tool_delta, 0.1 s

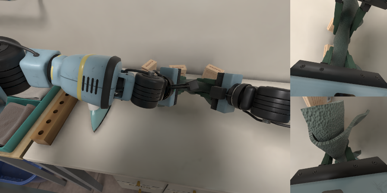R 193 347 354, -45 47 75, -9 82 -57, 33. L 129 347 363, 60 50 62, -9 81 -58, 34. Base. Head 9 49. Camera 1282, 0 75 66, 100 0 0

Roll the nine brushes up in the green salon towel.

R500502501500500500498 L500502501500500500499 B500500500 E501500
